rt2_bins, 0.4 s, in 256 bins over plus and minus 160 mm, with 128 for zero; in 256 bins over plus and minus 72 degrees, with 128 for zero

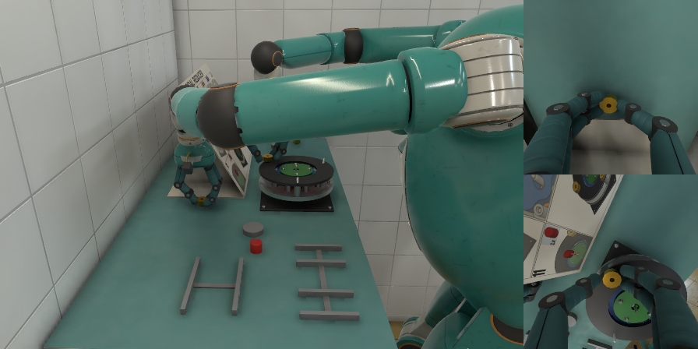R 476 -30 92, 0 0 -100, -56 -83 0, 27, tips 0 -23 145, 12 21 146, -12 21 147. L 573 123 19, 0 -10 -100, 93 36 -4, 15, tips 0 16 144, 12 -16 146, -12 -17 146. Base. Camera 41 829 452, 43 -81 -39, -89 -46 0

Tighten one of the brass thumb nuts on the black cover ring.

0 128 128 128 128 127 131 203 128 129 128 128 128 128 128 126 128 128 128 128 128 128 128 255 128 128 128 128 128 128 128 128 128 128 128 128
